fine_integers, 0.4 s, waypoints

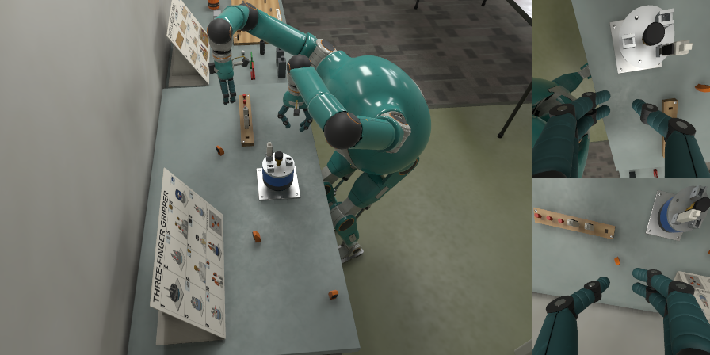R 517 -115 290, -1 1 -100, 6 100 1, 31, tips 0 -25 145, 12 23 146, -12 23 146. L 323 26 207, 0 0 -100, 87 -50 -1, 30, tips 0 24 145, 12 -23 147, -12 -23 146. Base. Camera 817 934 1153, -25 -59 -77, -92 39 0
51732,-11467,29003,-912,-31321,-100,3069,0,-2461,14507,1151,2344,14617,-1151,2293,14636,32316,2551,20670,-27139,-15702,13,3008,0,2420,14528,1152,-2297,14656,-1151,-2299,14609,0,0,0

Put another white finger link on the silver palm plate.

51780,-11650,29046,-872,-31297,23,3038,0,-2469,14504,1151,2354,14611,-1151,2304,14631,34511,-6517,17954,-21903,-22560,-11,2980,0,2369,14532,1151,-2231,14659,-1152,-2291,14614,-1,12,3
